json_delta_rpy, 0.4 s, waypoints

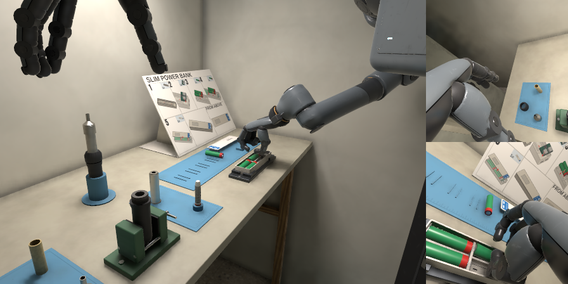R 281 -388 843, 8 -7 -99, 62 -78 10, 4, tips 17 31 108, 25 60 109, 6 44 75, -13 41 67. L 602 73 1142, 0 0 -100, -100 0 0, 96, tips 17 13 122, 29 -106 123, 6 -107 125, -18 -107 121. Base. Camera 529 403 1159, -14 -93 -33, -99 15 1

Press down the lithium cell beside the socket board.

{"right": {"position": {"x": 3.1, "y": 4.0, "z": -14.4}, "rotation": {"roll": 0.0, "pitch": -0.4, "yaw": -0.5}, "grip": 0.00, "thumb": {"thumb_x": 0.1, "thumb_y": 4.7, "thumb_z": 0.0}, "index": {"index_x": -0.3, "index_y": -8.2, "index_z": 0.1}, "middle": {"middle_x": 0.0, "middle_y": 0.2, "middle_z": 0.0}, "ring": {"ring_x": -0.1, "ring_y": 0.0, "ring_z": 0.1}}, "left": {"position": {"x": 0.0, "y": 0.0, "z": -0.2}}}
